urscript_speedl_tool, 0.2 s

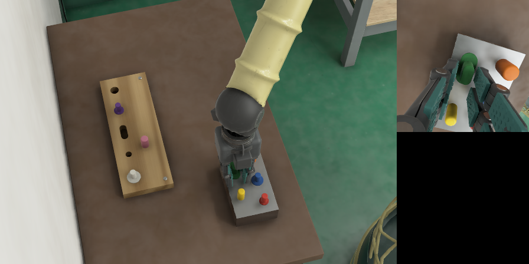R 58 1210 665, 0 100 0, 98 0 22, 24. Camera 2097, -1 85 53, 100 2 0

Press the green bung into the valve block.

speedl(in_tool([0.000, -0.001, -0.008, 0.00, 0.00, 0.00]), a=5)
rq_move(200)
